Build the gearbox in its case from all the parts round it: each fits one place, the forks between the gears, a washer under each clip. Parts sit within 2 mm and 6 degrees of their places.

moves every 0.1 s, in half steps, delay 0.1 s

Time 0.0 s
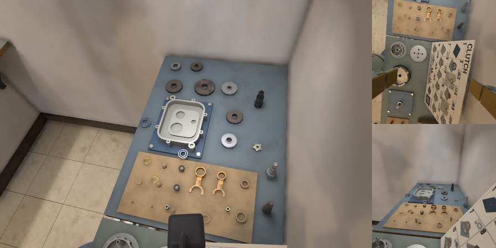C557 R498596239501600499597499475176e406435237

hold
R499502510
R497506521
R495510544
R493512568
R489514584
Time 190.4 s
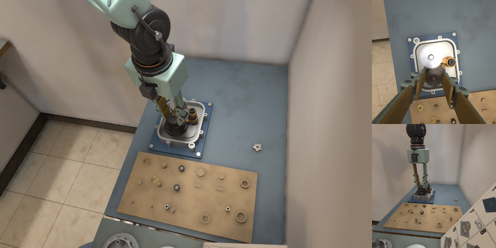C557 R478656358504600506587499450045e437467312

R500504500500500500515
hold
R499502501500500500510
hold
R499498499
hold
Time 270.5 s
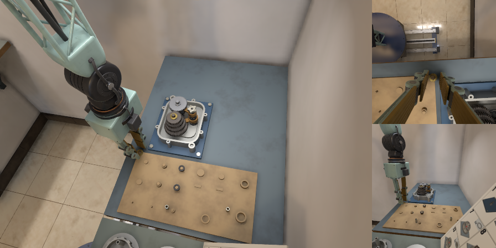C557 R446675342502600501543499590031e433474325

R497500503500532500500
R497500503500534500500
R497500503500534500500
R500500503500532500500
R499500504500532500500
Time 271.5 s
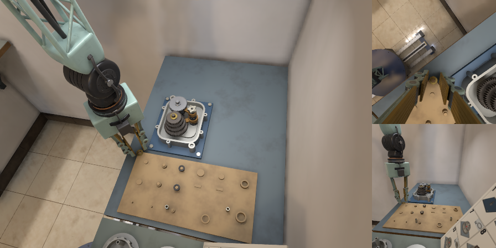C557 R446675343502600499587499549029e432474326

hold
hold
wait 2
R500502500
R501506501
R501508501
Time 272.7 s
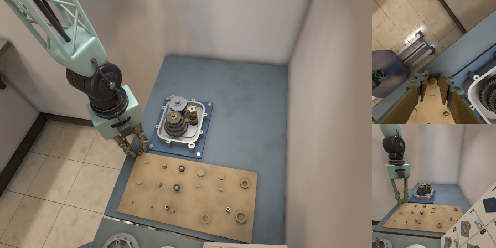C557 R446678343502600499588499548028e434476328

hold
hold
hold
R497498500
hold
hold
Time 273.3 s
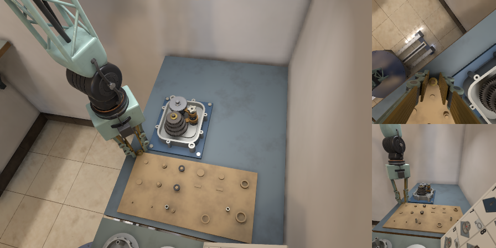C557 R446678343502600500588499548028e434476328

hold
hold
hold
R500500500500502500492
hold
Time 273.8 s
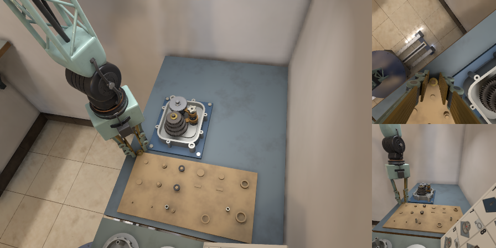C557 R445678343502600500588499548028e433476328

R500500500500500500500
hold
hold
R500500500500500500496
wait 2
R500498500
R500494500
R500490500
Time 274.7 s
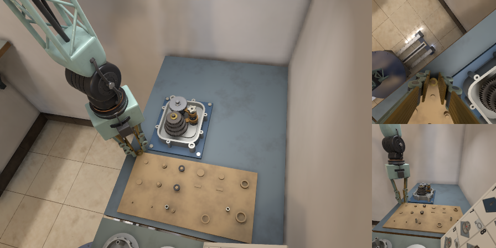C557 R445677343502600500588499548023e433476328

R501488501
R504488498
R507490495
R508492494
R507492495
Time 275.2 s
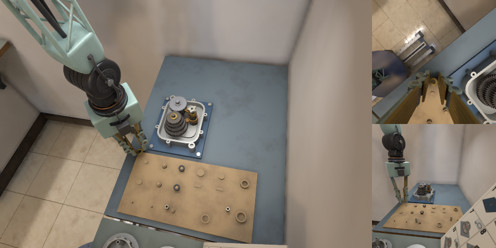C557 R446674342502600500588499548023e432474325

R504494498
hold
hold
hold
R501492501
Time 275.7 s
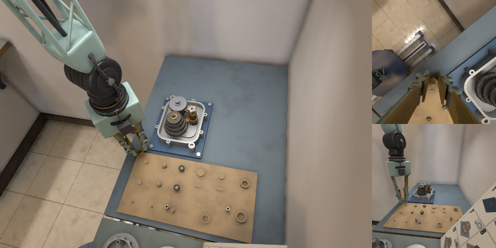C557 R447673342502600499588499548023e433473324

R504480501
R509464502
R513452506
R515444513499502501500
R520442520499506501500
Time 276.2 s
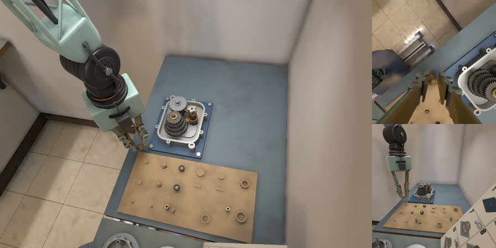C557 R449665343502600500588498548023e430467318

R527448527499510501500
R532454534500516500500
R538456542500520500500
R541460544500520500500
R547472547500518500500
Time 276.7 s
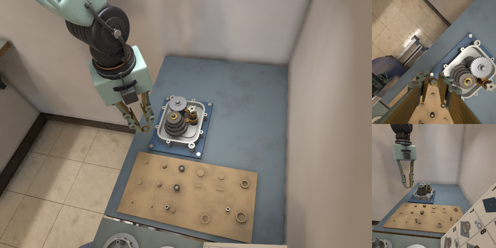C557 R457651352501600499593500536023e425460311

R550486550501518499500
R551496551501518499500
R553502552501518499500
R553502552503516497500
R551502551503516497500
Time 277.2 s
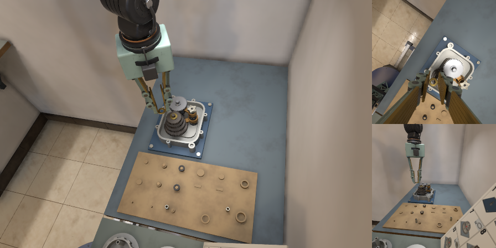C557 R471648365500600498598501519023e429464314

R544502544503514497500
R535506536503510497500
R523508526503506497500
R514508515
R506508508
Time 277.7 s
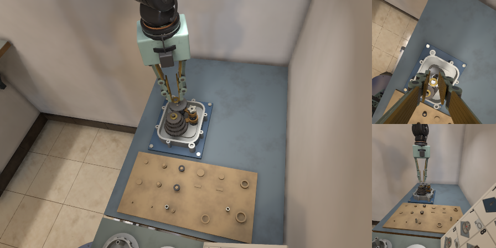C557 R480649374500600499600500510023e435470319

R503504505
hold
R500500500
hold
hold
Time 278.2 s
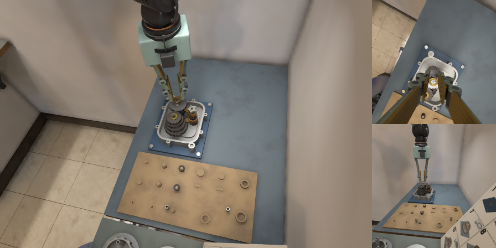C557 R481650375501600499600499510023e435471320

R501504501
R501506501
R500508500
R500506500
R500506500
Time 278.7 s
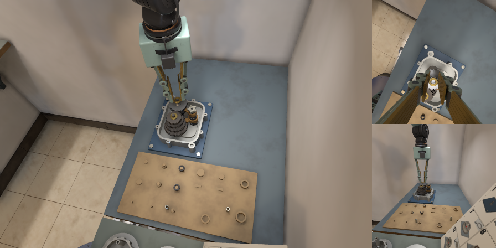C557 R481651375501600499600499510023e436472320

R500506500
hold
hold
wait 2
R500502500
hold
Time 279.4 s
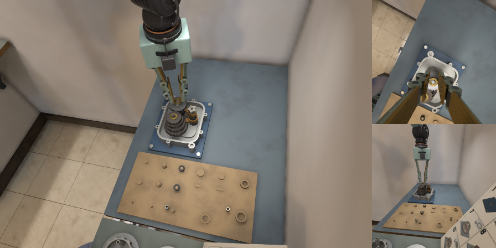C557 R481652375501600499600499510023e436472321

R499502499
R499502499
R499504501
hold
R500504500
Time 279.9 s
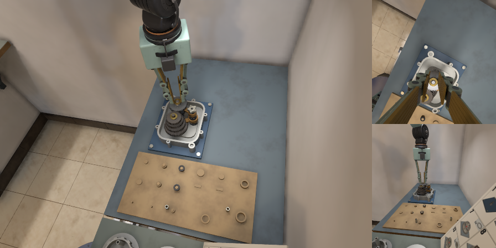C557 R481653375501600499600499510023e436473321

R501504499
R500504500
R500502500
hold
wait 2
R500500500500500500515
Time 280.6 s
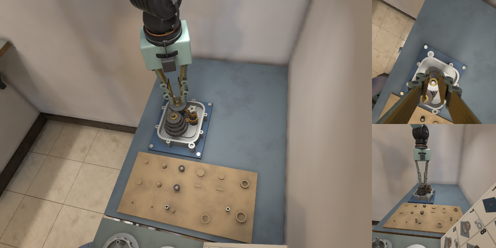C557 R481654375501600499600499510023e437473322

hold
R500498500500500500509
hold
R499500499
hold
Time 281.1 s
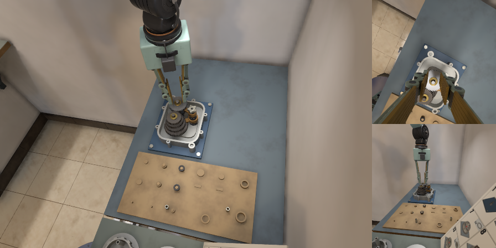C557 R481654375501600499600499510032e436473322

R500498500
R500490500
R499482501
R499478501
R500480503
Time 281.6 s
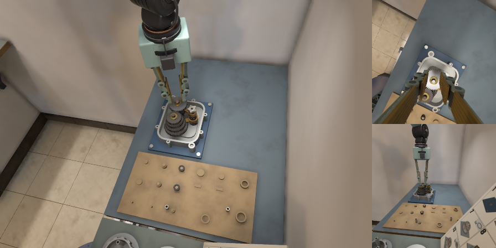C557 R481651375501600499600499510032e436472321

R501488501
hold
hold
R501500487
R501498472
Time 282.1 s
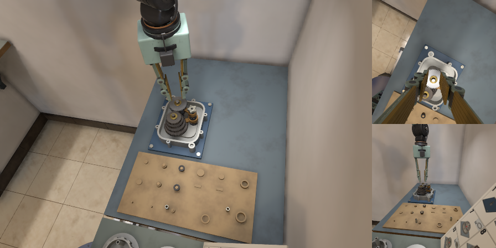C557 R481649375501600499600499510032e435470319

R503500449
R503502430
R505502413
R507500407
R510502405497502500500
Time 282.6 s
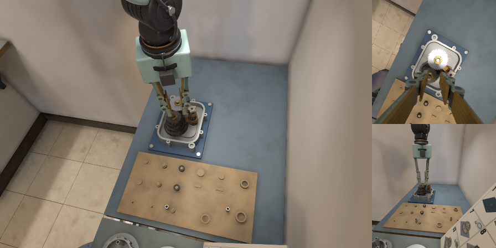C557 R482649358501600500600499510032e436466311

R510504405497504500500
R509514409497510500500
R508524416497514500500
R503532428496518502500
R499538435494518500500
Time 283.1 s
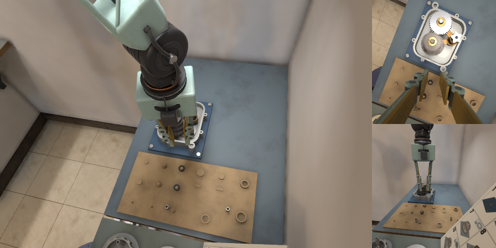C557 R484653334501600501600499502032e441463299

R499544451496514499500
R497546468499508499500
R498546482497504500500
R497544492
R497538495
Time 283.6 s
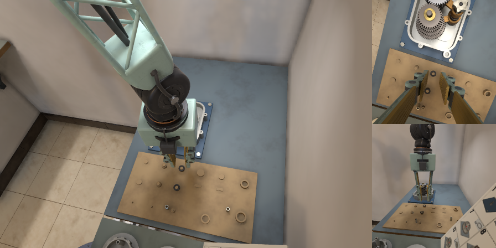C557 R484665324500600499600500492032e450468299

R497528495
R500518497
R499510501
R499504501
hold
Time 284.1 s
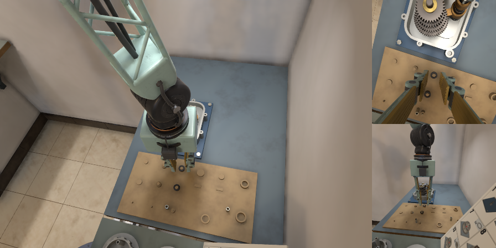C557 R483671323500600499600499492032e455473303

hold
hold
R500504500
R500508500500500500496
R499512501
R499512501
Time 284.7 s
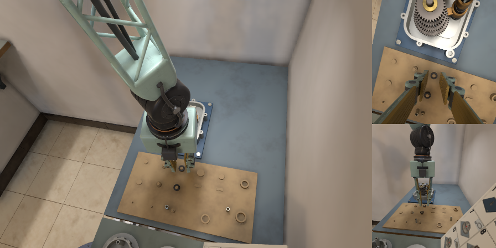C557 R483672323501600499600499492030e455474303

R500512500
R500510500
hold
hold
hold
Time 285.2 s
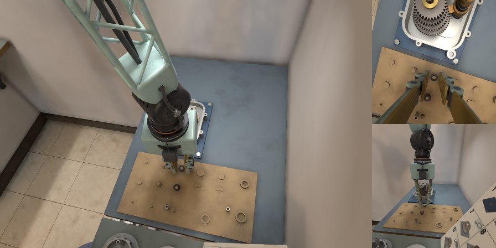C557 R483674323501600499600499492028e457476305

hold
R500500500500500500496
R503500500
hold
hold
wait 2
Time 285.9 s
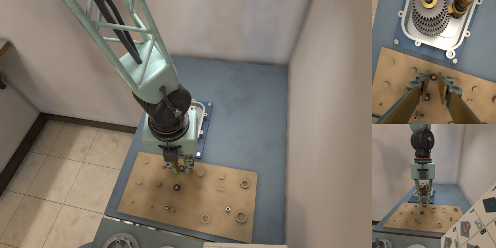C557 R483674323501600499600499492024e457476305

R500500500501500499491
hold
R500500500500500500500
hold
R501500501500500500495
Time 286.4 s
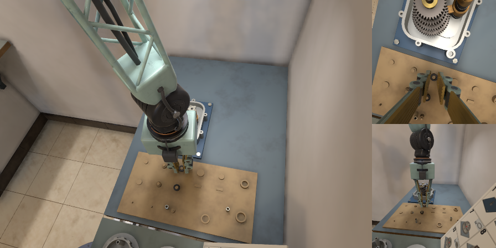C557 R483674323501600499600499492019e457476305

hold
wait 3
R500498500
R500490500
R500480500
R499466504
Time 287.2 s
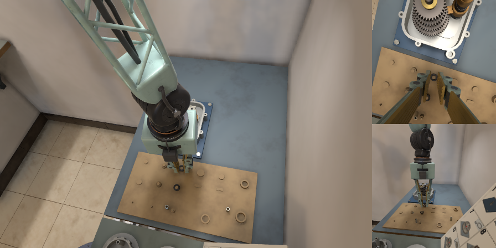C557 R483674323501600499600499492019e457475304

R498452509
R497436519
R496426531
R496430547
R495444563
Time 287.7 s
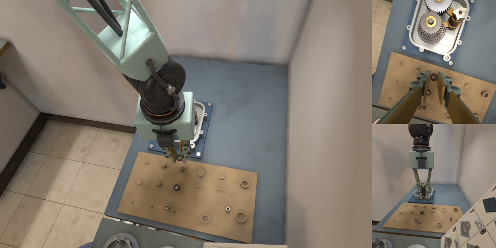C557 R483659327502600499600498492019e446465299

R495460578
R495472590
R497482591
R498492589
R501498586
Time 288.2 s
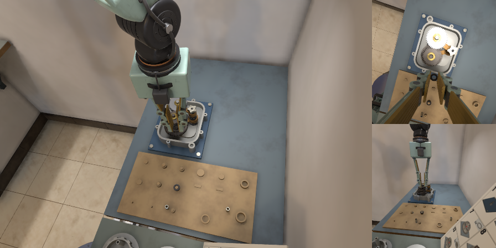C557 R482649346501600498600498492019e436463305

R503502581
R501504571
R498504562
R498508544
R499512526
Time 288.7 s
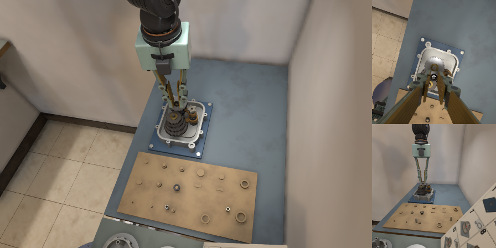C557 R481648368501600498600499492019e435468316

R499510513
R500506506
hold
hold
R500502500
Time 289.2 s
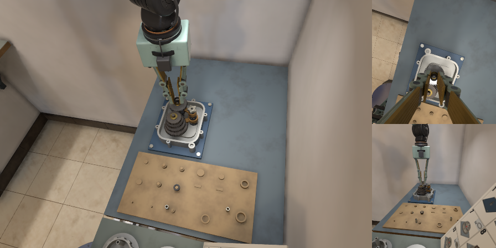C557 R481650372501600499600499492019e435470318

R500504500
R500506500
R501504501
R501504501
hold
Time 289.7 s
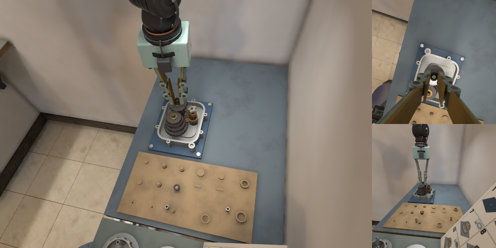C557 R481651372501600499600499492019e436471319

hold
hold
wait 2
R499500499
R499502499
hold
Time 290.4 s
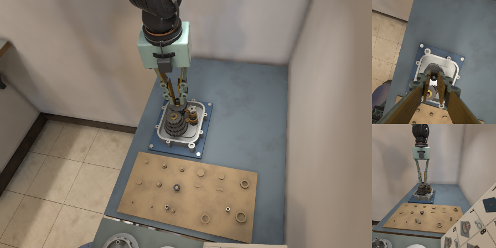C557 R481651372501600499600499492019e436471319

R501502499
R501502499
R501504501
R500504500
R500502500
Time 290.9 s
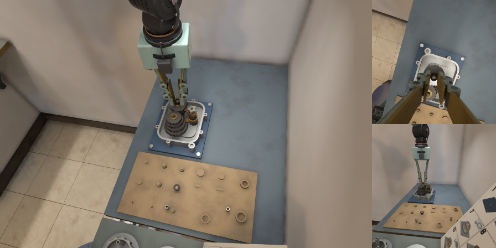C557 R482652372501600499600499492019e436471319

hold
hold
R500502500
hold
R500504500
R500504500
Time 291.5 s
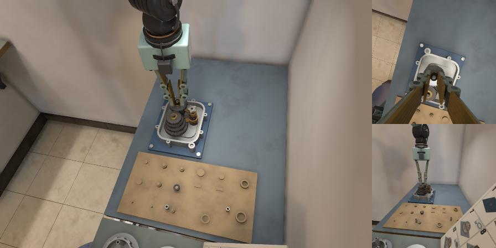C557 R481653372501600499600499492019e437472319

hold
R501504501
hold
hold
hold
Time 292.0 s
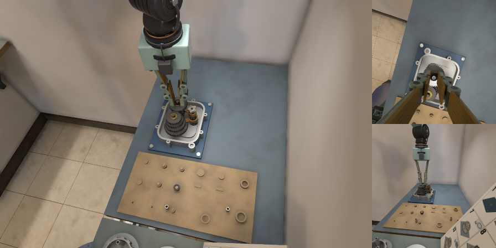C557 R482653372501600499600499492019e437472320

R500502500
R499500499500500500515
R499498499500500500506
hold
hold
hold
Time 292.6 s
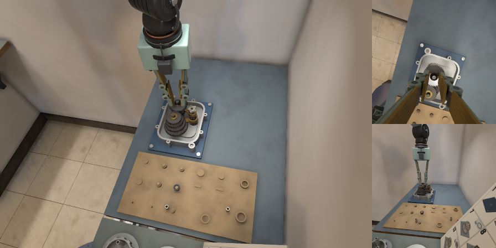C557 R481653372501600499600499492025e437472319

R499496501
R499492501500500500489
R499494501
R500498500
R500500500
hold
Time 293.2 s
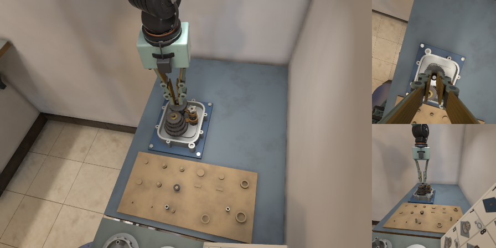C557 R481652372501600499600499492014e436471319

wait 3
R500502500
R500504500
R501506499
R501508499
R501508499
